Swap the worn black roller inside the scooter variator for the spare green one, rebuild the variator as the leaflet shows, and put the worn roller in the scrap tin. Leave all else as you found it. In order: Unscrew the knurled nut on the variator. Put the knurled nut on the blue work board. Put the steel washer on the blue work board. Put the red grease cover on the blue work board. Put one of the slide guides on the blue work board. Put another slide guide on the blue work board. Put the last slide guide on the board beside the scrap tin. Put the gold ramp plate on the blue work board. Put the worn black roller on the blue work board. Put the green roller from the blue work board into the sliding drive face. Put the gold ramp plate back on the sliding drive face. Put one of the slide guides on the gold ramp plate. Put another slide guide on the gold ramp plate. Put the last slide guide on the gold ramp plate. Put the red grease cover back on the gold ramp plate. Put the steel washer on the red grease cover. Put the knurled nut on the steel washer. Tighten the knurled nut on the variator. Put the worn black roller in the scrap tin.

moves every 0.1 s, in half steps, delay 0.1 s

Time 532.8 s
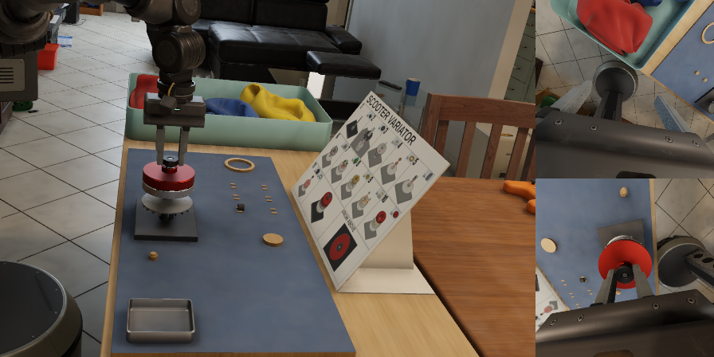C524 R469622531500600500402500480029e425532494 L421580659500600500552500415110e364495694

hold
hold
R500500500500500500514
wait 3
R498498500
R498496500
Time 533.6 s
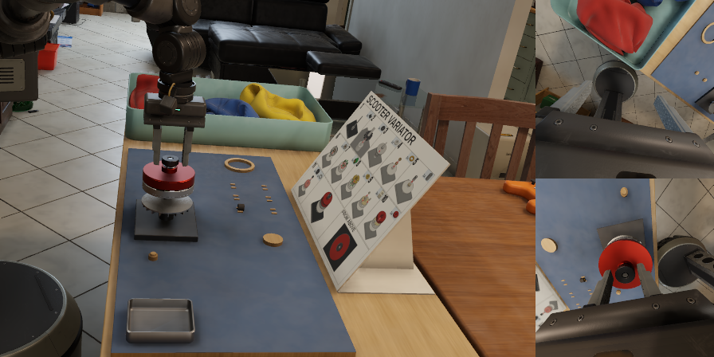C524 R469622532500600500402500480043e425532494 L421580659500600500552500415110e364495694

R500494500
R500488500
R500480502
R500482502
R498492500
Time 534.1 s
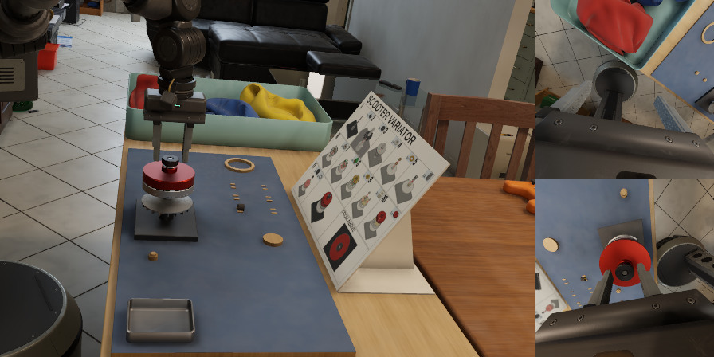C524 R469620532500600500402500480043e424531495 L421580659500600500552500415110e364495694

hold
hold
hold
hold
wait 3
R500488502
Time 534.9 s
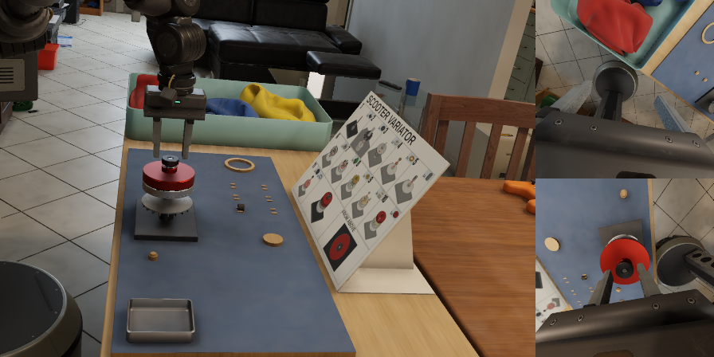C524 R469619532500600500402500480043e423530495 L421580659500600500552500415110e364495694

R502474502e490470514
R506466506e490454526
R512468510
R526480520
R540494525
